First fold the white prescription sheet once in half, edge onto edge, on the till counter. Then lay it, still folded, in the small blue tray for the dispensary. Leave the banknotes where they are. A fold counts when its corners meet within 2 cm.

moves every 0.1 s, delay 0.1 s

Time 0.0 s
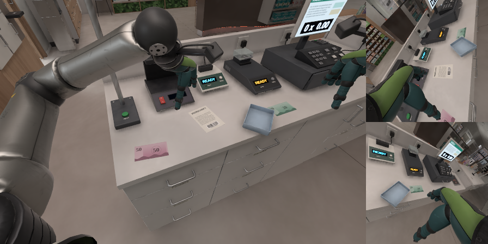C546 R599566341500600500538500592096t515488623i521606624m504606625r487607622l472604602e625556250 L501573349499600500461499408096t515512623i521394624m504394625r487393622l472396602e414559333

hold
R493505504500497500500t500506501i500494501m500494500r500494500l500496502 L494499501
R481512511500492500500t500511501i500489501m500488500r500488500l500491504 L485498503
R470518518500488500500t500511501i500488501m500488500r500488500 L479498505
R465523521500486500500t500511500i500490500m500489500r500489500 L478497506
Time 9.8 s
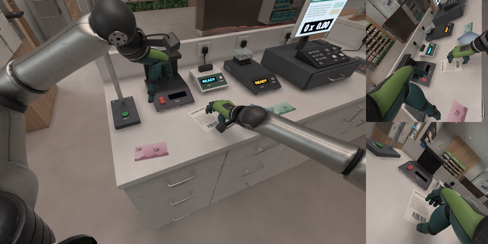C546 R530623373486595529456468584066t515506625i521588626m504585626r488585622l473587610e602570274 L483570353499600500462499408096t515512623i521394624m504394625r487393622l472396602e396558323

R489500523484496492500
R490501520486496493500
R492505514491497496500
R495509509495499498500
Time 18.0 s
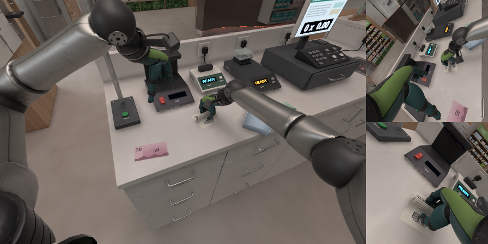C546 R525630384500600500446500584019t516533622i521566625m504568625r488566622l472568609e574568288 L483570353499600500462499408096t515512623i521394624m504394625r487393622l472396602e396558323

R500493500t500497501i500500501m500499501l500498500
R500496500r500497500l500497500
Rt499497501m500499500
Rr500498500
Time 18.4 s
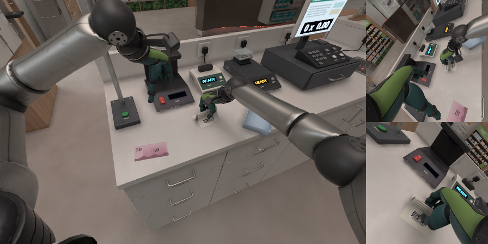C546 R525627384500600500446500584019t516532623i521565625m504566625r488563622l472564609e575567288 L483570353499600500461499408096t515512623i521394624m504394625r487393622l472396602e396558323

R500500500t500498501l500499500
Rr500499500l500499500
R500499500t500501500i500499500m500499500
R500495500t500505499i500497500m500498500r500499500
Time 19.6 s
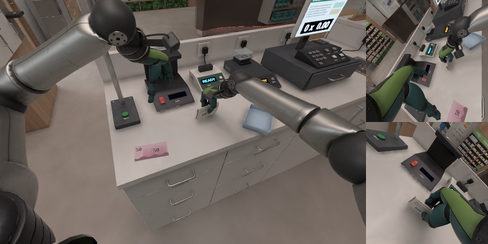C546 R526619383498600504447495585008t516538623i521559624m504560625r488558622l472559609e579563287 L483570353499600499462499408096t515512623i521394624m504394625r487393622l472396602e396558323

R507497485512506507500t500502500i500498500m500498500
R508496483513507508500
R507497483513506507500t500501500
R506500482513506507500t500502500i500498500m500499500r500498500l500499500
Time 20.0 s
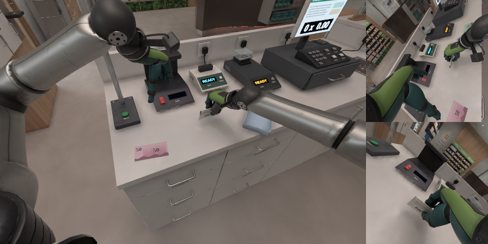C546 R529617377490597523457474587004t516539623i521557624m504559625r488556622l473557609e595561280 L483570353499600499461499408096t515512623i521394624m504394625r487393622l472396602e396558323

R506503482513506508500m500498500l500498500
R508507483512504506500
R509512483510501505500t500502500i500498500r500498499l500498500
R508514484509500504500m500499500
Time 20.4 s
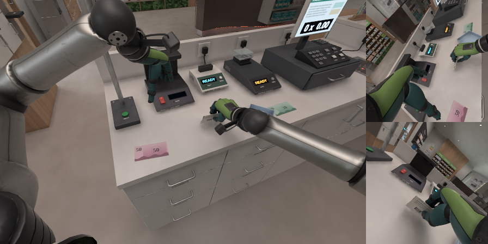C546 R531619369483589542466455582001t516540623i521556624m504557625r488554622l473556609e606575269 L483570353499600499461499408096t515512623i521394624m504394625r487393622l472396602e396558323

R507515486508500503500i500498500m500498500r500498500l500499500
R507516486508500503500t500502499i500498499r500498500l500498500
R506515486508500503500t500503499i500497499
R506514486508500503500r500498500
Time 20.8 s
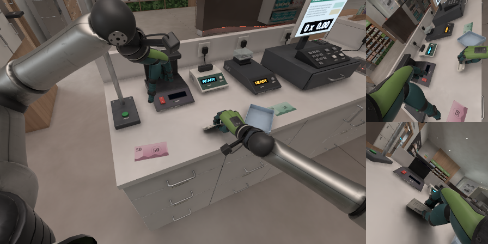C546 R534624363478582553469443576000t516541623i521555625m504555625r488552622l472554609e610591257 L483570353499600499461499408096t515512623i521394624m504394625r487393622l472396602e396558323

R505512488507500503500m500499500
R504508493
hold
Rt500502500i500498500
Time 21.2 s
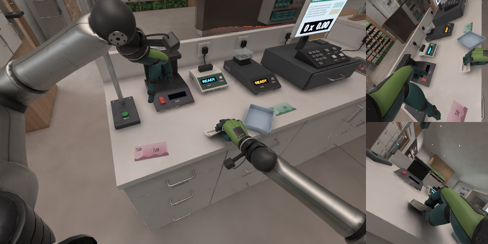C546 R536628359475577559471436571000t516541623i521555625m504554625r488551622l473553609e609603247 L483570353499600499462499408096t515512623i521394624m504394625r487393622l472396602e396558323

Rt500501500
Rl500499500
Rr500499500
Rt499500500i500499500
R501498498t499494501i500505501m500505501r499506501l499506501
R501496496t499484501i500515501m500516501r499514501l498518502
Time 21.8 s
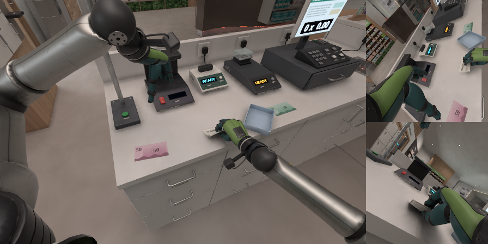C546 R536628359475577559471436571000t516541624i521555625m504554625r488550622l472552609e609603247 L483570353499600500462499408096t515512623i521394624m504394625r487393622l472396602e396558323

R503495493t500478501i500517500m500519500r500527501l499524501
R505494489t500481500i500516499m500514499r501519499l501521499
R506492486i500511500m500510500
R506492486t500493500i500506500r500505499
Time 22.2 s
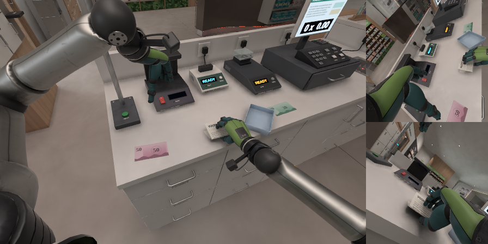C546 R537626356475577559471436571035t515522625i521571625m504572625r487573623l471575610e611602245 L483570353499600499461499408096t515512623i521394624m504394625r487393622l472396602e396558323

R505495491496500498500t500498500
R505498497491500496500
R505497500487500495500
R506498500485500494500e511453523
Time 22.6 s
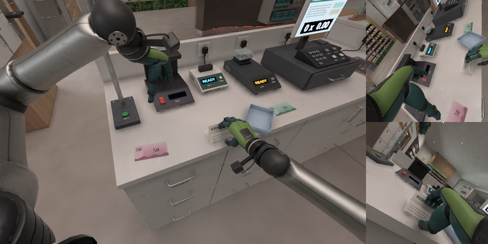C546 R540624352478581554469441575046t515516624i521577626m504577626r487577622l472579609e616595245 L483570353499600499462499408096t515512623i521394624m504394625r487393622l472396602e396558323

R507498499485500494500e507452523
R507498500484500494500
R506498500484500494500
R505499500485500494500
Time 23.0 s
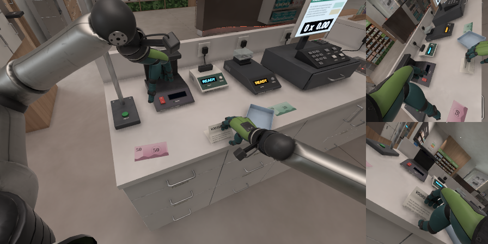C546 R543624351486593534465463586046t515516624i521577625m504577626r487578622l472579609e619576254 L483570353499600500462499408096t515512623i521394624m504394625r487393622l472396602e396558323

R505499499485500493500
R505499499485500494500
R504498499487500495500
R503499500490500496500
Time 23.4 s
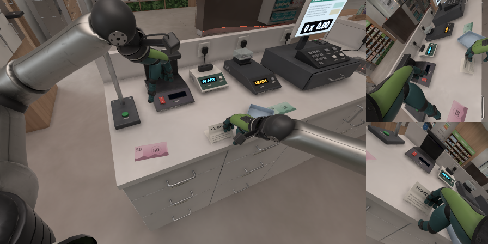C546 R546624350495599512462487592046t515516624i521577625m504577626r487578622l472579609e617562262 L483570353499600500462499408096t515512623i521394624m504394625r487393622l472396602e396558323

R502500500
R501500500498500499500
hold
hold
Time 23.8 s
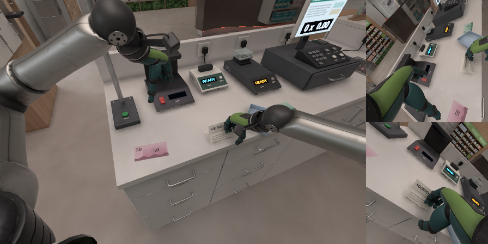C546 R547624349499600503462497592046t515516624i521577625m504577626r487578622l472579609e615558264 L483570353499600500461499408096t515512623i521394624m504394625r487393622l472396602e396558323

R503504501495501501500t500504500i500497500m500497500r500497500l500497500
R506508501490502502500t500503500i500499500m500499500r500495500l500495500e494497506
R504512501492501502500t500508499i500496499m500498499e495500505
R501515500t500501500i500499500m500499500
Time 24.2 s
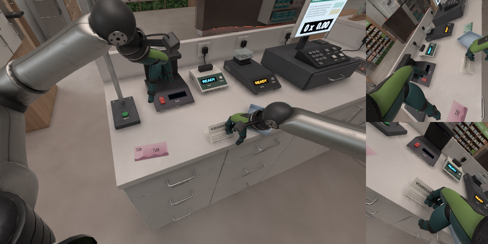C546 R548626349497600495463504593042t515518624i521575625m504575626r487575622l472577609e613558266 L483570353499600500462499408096t515512623i521394624m504394625r487393622l472396602e396558323

R500515500t500504500i500497500m500498500r500496500l500496500
R500511500t500500501i500499500r500499500l501500500
R500508499t500502500r500497500l500497500
R501507498t500507499i500497500m500499501r500497500l500497500
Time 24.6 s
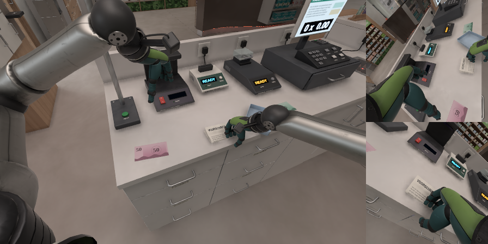C546 R548630350496600493463505593035t515522624i521572625m504573624r487571622l472573609e613560267 L483570353499600500462499408096t515512623i521394624m504394625r487393622l472396602e396558323

Rt500499500i500500501r500501500l500501500
Rt500498500
hold
Rm500500501
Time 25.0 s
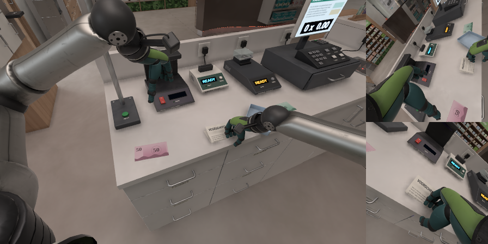C546 R548630350496600494463504593033t515523624i521571625m504572625r487571622l472573609e613560266 L483570353499600500461499408096t515512623i521394624m504394625r487393622l472396602e396558323

R501505498
R501496498m499500502
R498487497
R484485494500501499500
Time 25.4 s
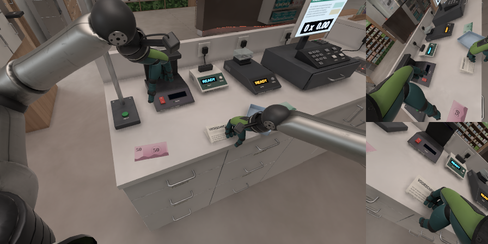C546 R548629349497600493463505593035t515522624i521572626m504572626r487572622l472574609e613560266 L483570353499600499461499408096t515512623i521394624m504394625r487393622l472396602e396558323

R469491490500502498500m500500499
R462498488500502498500e485494514
R465501489501502498500
R479508493
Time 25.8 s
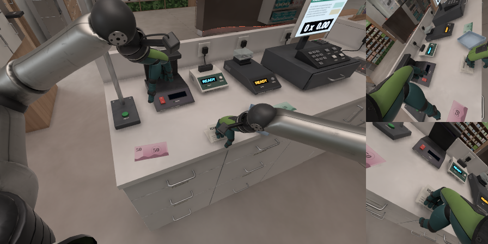C546 R535626345499600494466506594035t515522624i521572626m503572625r487572622l472574609e609557270 L483570353499600499462499408096t515512623i521394624m504394625r487393622l472396602e396558323

R492515497
R500515500
R500511500
R500508499
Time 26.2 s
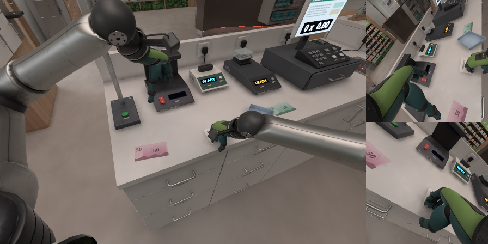C546 R532630344499600495466505594034t515522624i521571626m504571625r487572622l472574609e606560272 L483570353499600500461499408096t515512623i521394624m504394625r487393622l472396602e396558323

R501506499i500501500
R501496499i500502500m501502501
R501487501
R504485514501500501500e498490503
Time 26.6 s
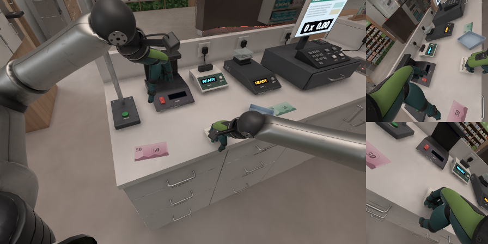C546 R532629344499600495466505594035t515522624i521572625m504572625r487572622l472574609e607560272 L483570353499600499462499408096t515512623i521394624m504394625r487393622l472396602e396558323

R509491526502500501500
R510497532503500502500
R509501530503500502500
R506508518502500501500
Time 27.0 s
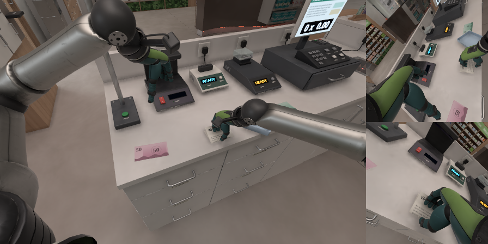C546 R535626355497600498466501594036t515522624i521572625m504572626r487572622l472574609e605558274 L483570353499600500462499408096t515512623i521394624m504394625r487393622l472396602e396558323

R502514506
R500515500
R500511500
R500507500
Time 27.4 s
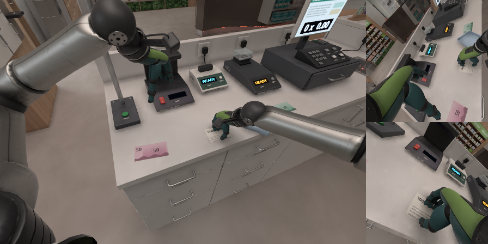C546 R536630359496600499466500594036t515521624i521572625m504572625r487572622l472574609e603562275 L483570353499600500461499408096t515512623i521394624m504394625r487393622l472396602e396558323

hold
Rt500501500m499501500
hold
R501506497
R505505489500499500500e508498494
R508504481500498500500t501501500i500499500m500501501
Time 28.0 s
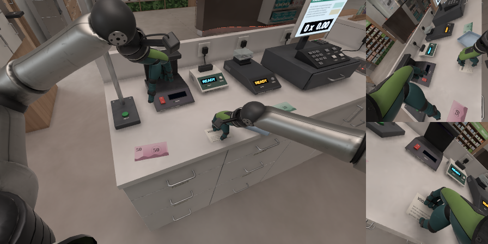C546 R536630358496600499466500594035t515522624i521573625m504572625r487572622l472574609e603562275 L483570353499600500462499408096t515512623i521394624m504394625r487393622l472396602e396558323

R510504476500497500500
R510504475500497500500t500499501
R509504476499497500500t500498501m500498501
R508503478499497500500
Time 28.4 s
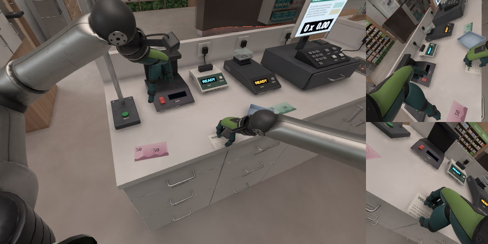C546 R540630349496600500462498593035t515523624i521572625m504574625r487572622l472574609e610561269 L483570353499600499461499408096t515512623i521394624m504394625r487393622l472396602e396558323

R505496486t500499500
R502489494m501498500
R502489495504501500500m501499499
R504496492509501500500m500500499
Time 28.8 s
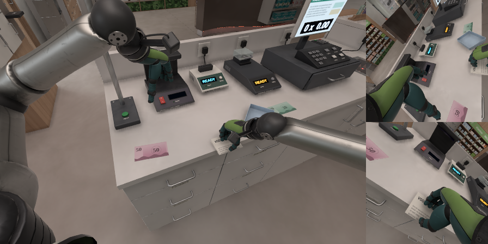C546 R542627344497600501460498592035t515522625i521572625m504571626r487572622l472574609e614560265 L483570353499600499462499408096t515512623i521394624m504394625r487393622l472396602e396558323

R506501488512501500500
R506502487515502500500e516518477
R506503485517502500500
R506503486517502499500
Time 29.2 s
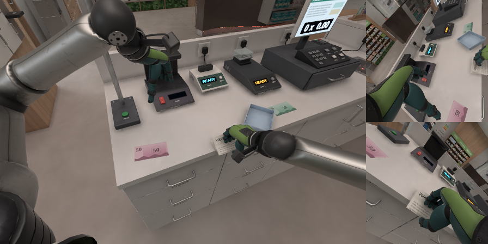C546 R544627339497598521463479590035t515522625i521572625m504572625r487572622l472574609e620565257 L483570353499600499461499408096t515512623i521394624m504394625r487393622l472396602e396558323

R505504489517502500500
R503506493516502500500
R501508497516503500500
R499509500517503501500
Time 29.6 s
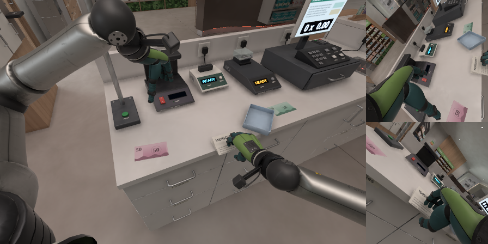C546 R546629336498589545465457584035t515522625i521572625m504572625r487572622l472574609e624579245 L483570353499600499461499408096t515512623i521394624m504394625r487393622l472396602e396558323

R499510501516503501500
R499511502515503501500
R498509502513503501500e489529485
R499507501510502501500
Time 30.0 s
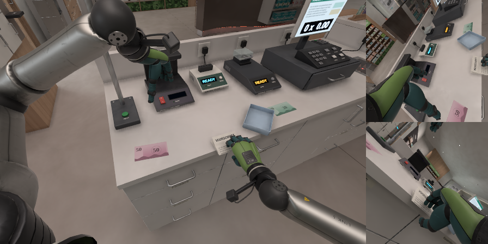C546 R545632337499577564470438573035t515522625i521572625m504572625r487572622l472574609e620596236 L483570353499600499461499408096t515512623i521394624m504394625r487393622l472396602e396558323

hold
hold
hold
hold
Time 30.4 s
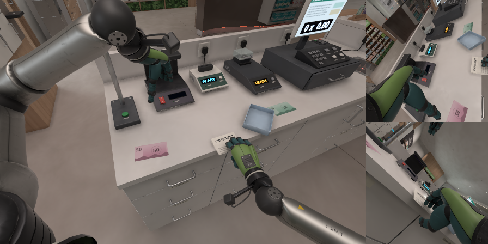C546 R545633338499572569472434569035t515522625i521572625m504572625r487572622l472574609e618601233 L483570353499600499462499408096t515512623i521394624m504394625r487393622l472396602e396558323

hold
R497500506t500506500i500495500m500495500r500494500l500495500
R495500512
R495499512t500506500i500495500m500495500r500494500l500495500
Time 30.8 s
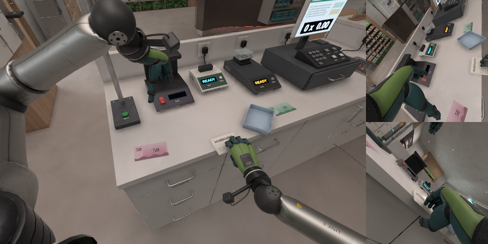C546 R544633340499572569472434569030t515524625i521569625m504569625r487569622l472572609e617601234 L483570353499600500462499408096t515512623i521394624m504394625r487393622l472396602e396558323

R497497508t500505500i500495500m500495500r500494500l500495500
R498493504t500505500i500495500m500495500r500494500l500495500
R499490501t500505500i500495500m500495500r500494500l500495500
R500488501t500505500i500495500m500495500r500494500l500495500
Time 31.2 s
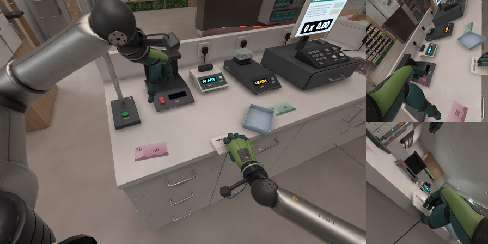C546 R543631343499572569472434569018t515531625i521563625m504563625r487562622l472565609e616601237 L483570353499600500462499408096t515512623i521394624m504394625r487393622l472396602e396558323

R500488503t500505500i500495500m500495500l500495500
R498490504t499505500i500495500m500495500l500495500
R497490504t500505498i500497499m500499499r500496499l500494500
R499488503501500500500t500508497i500496498m500498499r500495500l500494500
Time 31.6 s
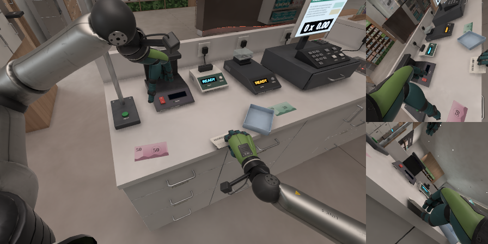C546 R542626344499572569472434569006t515536625i521557626m504557625r487557622l472559609e617599239 L483570353499600500461499408096t515512623i521394624m504394625r487393622l472396602e396558323

R499486502t501507498i500496499l500495500e503491506
R500479501m500498500r500497500
R501472502
R504466503t500503499
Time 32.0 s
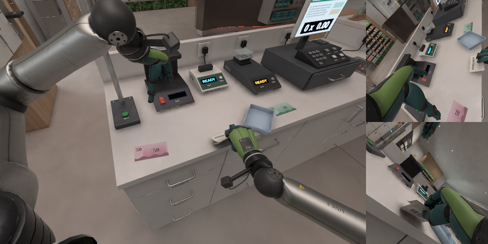C546 R542618345499572570472433569000t516541623i521555625m504556624r487552622l472554609e618595242 L483570353499600499462499408096t515512623i521394624m504394625r487393622l472396602e396558323

R509466506499499500500m500499500e510473507
R516475512499493500500t500502499l501499500e514470500
R524488518500488500500t500501500i500499500e515472494
R533496523500485500500t500500501
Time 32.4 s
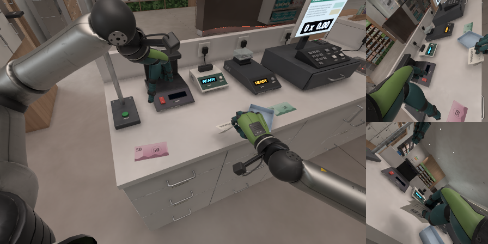C546 R547606349495572569467434567000t515541623i521554625m504555625r487551622l472553609e623584244 L483570353499600500462499408096t515512623i521394624m504394625r487393622l472396602e396558323

R537500526499483500500m500501500
R541501529499483500500m500500501r500499500
R541501529500483500500r500498500l500499500
R539501528500483500500
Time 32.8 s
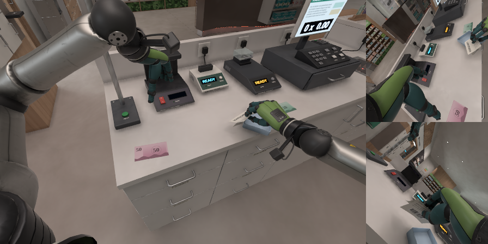C546 R563606361478573565451435557000t515541624i521555625m504555625r487551622l473553609e627572243 L483570353499600500462499408096t515512623i521394624m504394625r487393622l472396602e396558323

R538501528500484499500m500499500r500498500l500498500
R537501527499484499500
R533501524499486500500
R529501521500488500500
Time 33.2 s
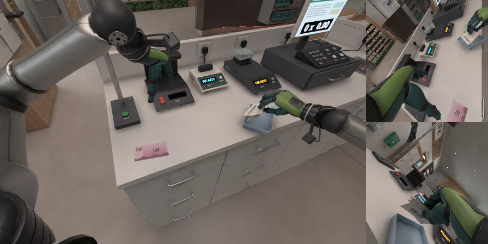C546 R579607372464574557438435544000t515541624i521555625m504554625r487549622l473551609e622565254 L483570353499600500462499408096t515512623i521394624m504394625r487393622l472396602e396558323

R524502517500490499500
R517501512499493499500
R508501506
R503501501
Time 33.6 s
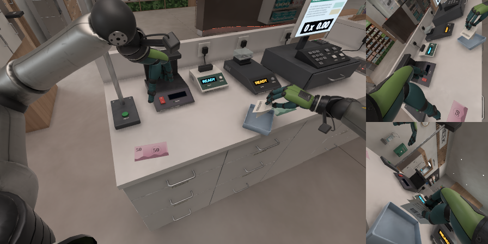C546 R587607378457574551432436536000t515541624i521555625m504554625r487549622l473550609e609567269 L483570353499600500462499408096t515512623i521394624m504394625r487393622l472396602e396558323

R501500500500500500500
R500500500
hold
hold
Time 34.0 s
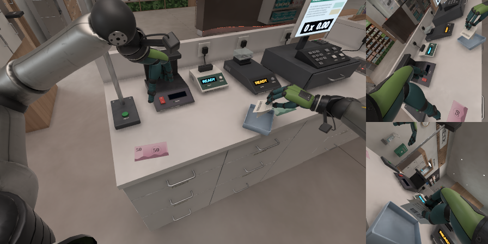C546 R588608378456574551432436535000t515541624i521555625m504554625r487549622l473550609e608567270 L483570353499600500462499408096t515512623i521394624m504394625r487393622l472396602e396558323

R497510501
R493520502
R491525502
R493525501500501500500
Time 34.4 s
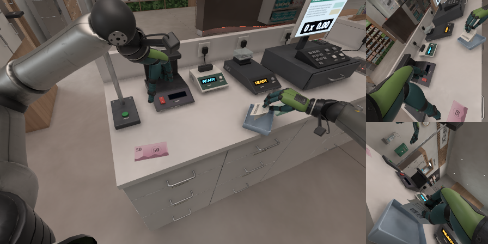C546 R586613379456574551432436535000t515541624i521555625m504554625r487549622l473550609e606570271 L483570353499600499462499408096t515512623i521394624m504394625r487393622l472396602e396558323

R497521500
R502517498
R506512497
R506510497
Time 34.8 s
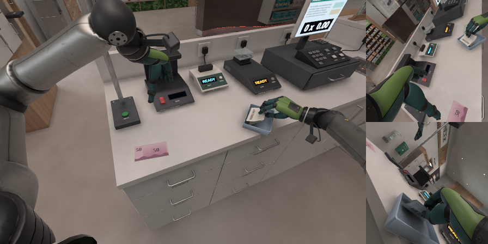C546 R585622378457574551432436536000t515541624i521555625m504554625r487549622l473550609e602575272 L483570353499600500462499408096t515512623i521394624m504394625r487393622l472396602e396558323

R504506498
hold
hold
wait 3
R501498499t500498500i500501500m500502500r500502500l499502500
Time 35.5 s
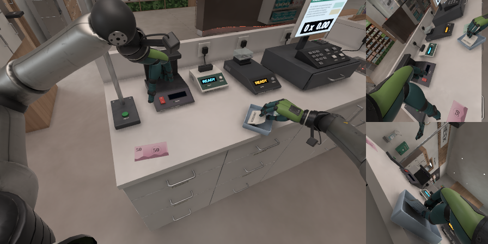C546 R587624378457574551432436536000t515541624i521555625m504554625r487549622l473550609e601577273 L483570353499600500461499408096t515512623i521394624m504394625r487393622l472396602e396558323

R503497498t500490501i500509501m500509501r500508500l498510501
R506495497t500481500i500516500m500515500r499523500l499522501
R508493496t500480500i500515500m500518500r499527501l501524500
R510491495i500513499r501518500
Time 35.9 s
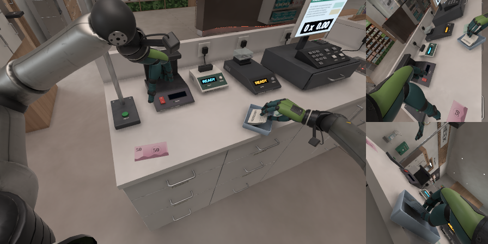C546 R588623377457574551432436536015t515532625i521562626m504562626r487557622l471560610e603576271 L483570353499600499461499408096t515512623i521394624m504394625r487393622l472396602e396558323

R510491495i500507500m500507500
R510489495r501501499l500503499
R511485494
R515479492
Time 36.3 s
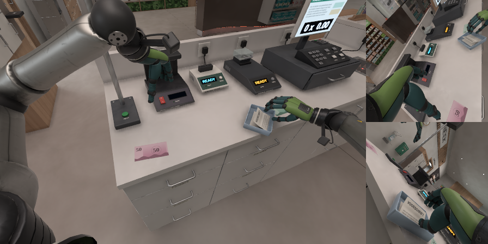C546 R592618375457574551432436536041t515519624i521575625m504575626r488575622l473577609e607574269 L483570353499600499462499408096t515512623i521394624m504394625r487393622l472396602e396558323

R520473490
R524468487
R527463485
R524467487
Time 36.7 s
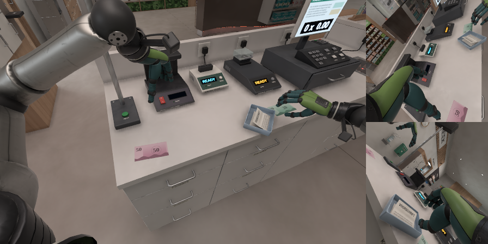C546 R601607371457574551432436536042t515518624i521575625m504575626r488576622l472578609e614567263 L483570353499600499461499408096t515512623i521394624m504394625r487393622l472396602e396558323

R518476490
R509488495
hold
hold
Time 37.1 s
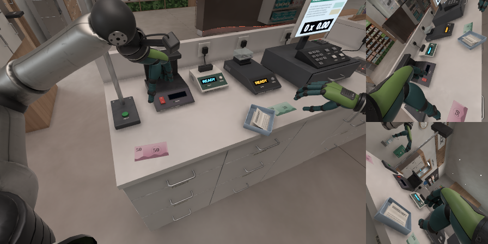C546 R609596366457574551432436536042t515518624i521575625m504575626r488576622l472578609e619561259 L483570353499600499462499408096t515512623i521394624m504394625r487393622l472396602e396558323

hold
R497506503498500495500
R494512506495500490500
R490517508493500487500
